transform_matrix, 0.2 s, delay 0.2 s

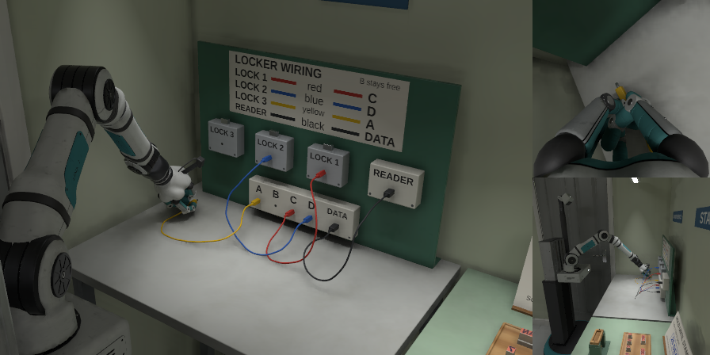R 780 267 27, 67 -5 -74, -74 6 -67, 16, tips 0 20 121, -21 6 83, 12 9 142, -11 9 142, 11 14 100. Base. Camera -394 -711 788, 77 48 -41, 53 -85 1
matrix: -0.074 -0.741 0.668 0.780 -0.997 0.057 -0.048 0.267 -0.003 -0.669 -0.743 0.027; gripper: 0.016; thumb: 0.000 0.020 0.121; index: -0.021 0.006 0.083; middle: 0.012 0.009 0.142; ring: -0.011 0.009 0.142; little: 0.011 0.014 0.100
base: 0.000 0.000 0.000

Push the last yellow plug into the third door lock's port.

matrix: -0.074 -0.741 0.668 0.780 -0.997 0.057 -0.048 0.266 -0.003 -0.669 -0.743 0.042; gripper: 0.002; thumb: 0.000 0.027 0.108; index: -0.020 0.006 0.092; middle: -0.001 0.008 0.138; ring: 0.002 0.006 0.136; little: 0.017 0.009 0.095
